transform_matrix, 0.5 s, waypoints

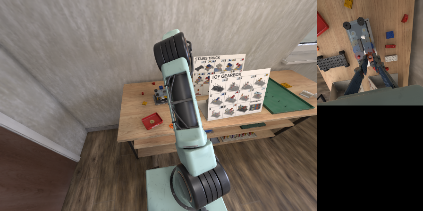R 635 -64 129, 0 1 -100, 99 12 0, 20. Base. Head -8 48. Camera -2 124 604, 66 -9 -74, -14 -99 0
matrix: -0.120 0.993 -0.004 0.635 0.993 0.120 0.005 -0.064 0.005 -0.003 -1.000 0.129; gripper: 0.020
base: 0.000 0.000 0.000
head: -0.138 0.836

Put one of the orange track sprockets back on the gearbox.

matrix: -0.130 0.992 0.003 0.636 0.992 0.130 0.003 -0.064 0.003 0.004 -1.000 0.117; gripper: 0.009
head: -0.136 0.834
